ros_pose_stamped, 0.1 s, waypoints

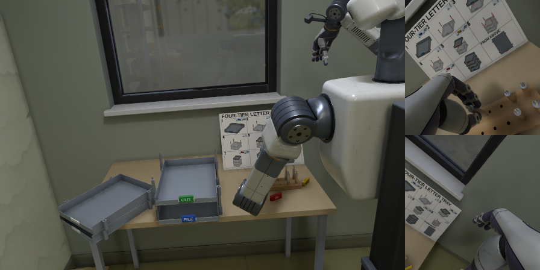R 609 -48 553, 0 0 -100, 100 0 0, 96, tips 15 -12 123, 21 106 124, 4 106 125, -13 107 122, -28 104 102. L 568 153 115, 5 1 -100, -99 -10 -5, 5, tips 15 -36 124, 24 -55 125, 7 -57 125, -10 -42 57, -22 -41 51. Base. Camera -668 455 761, 93 0 -36, -3 -100 -8
right_pose: {position: {x: 0.6089, y: -0.0478, z: 0.5527}, orientation: {x: -0.707, y: -0.707, z: 0.000, w: 0.001}}
right_gripper: {position: 0.0960}
right_thumb: {thumb_x: 0.0150, thumb_y: -0.0120, thumb_z: 0.1231}
right_index: {index_x: 0.0211, index_y: 0.1056, index_z: 0.1242}
right_middle: {middle_x: 0.0040, middle_y: 0.1062, middle_z: 0.1253}
right_ring: {ring_x: -0.0125, ring_y: 0.1067, ring_z: 0.1216}
right_little: {little_x: -0.0281, little_y: 0.1044, little_z: 0.1022}
left_pose: {position: {x: 0.5675, y: 0.1532, z: 0.1150}, orientation: {x: -0.743, y: 0.669, z: -0.015, w: 0.019}}
left_gripper: {position: 0.0048}
left_thumb: {thumb_x: 0.0149, thumb_y: -0.0359, thumb_z: 0.1240}
left_index: {index_x: 0.0239, index_y: -0.0547, index_z: 0.1248}
left_middle: {middle_x: 0.0066, middle_y: -0.0566, middle_z: 0.1252}
left_ring: {ring_x: -0.0097, ring_y: -0.0418, ring_z: 0.0565}
left_little: {little_x: -0.0219, little_y: -0.0413, little_z: 0.0512}
base: {forward: 0.0000, left: 0.0000, turn_left: 0.000}

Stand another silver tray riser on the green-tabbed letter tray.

right_pose: {position: {x: 0.6085, y: -0.0469, z: 0.5526}, orientation: {x: -0.707, y: -0.707, z: 0.000, w: 0.000}}
left_pose: {position: {x: 0.5295, y: 0.2197, z: 0.1428}, orientation: {x: -0.702, y: 0.712, z: -0.018, w: 0.020}}
left_gripper: {position: 0.0000}
left_thumb: {thumb_x: 0.0139, thumb_y: -0.0464, thumb_z: 0.1211}
left_index: {index_x: 0.0225, index_y: -0.0520, index_z: 0.1238}
left_middle: {middle_x: 0.0056, middle_y: -0.0496, middle_z: 0.1221}
left_ring: {ring_x: -0.0102, ring_y: -0.0424, ring_z: 0.0560}
left_little: {little_x: -0.0213, little_y: -0.0406, little_z: 0.0517}
base: {forward: -0.0001, left: -0.0001, turn_left: 0.000}
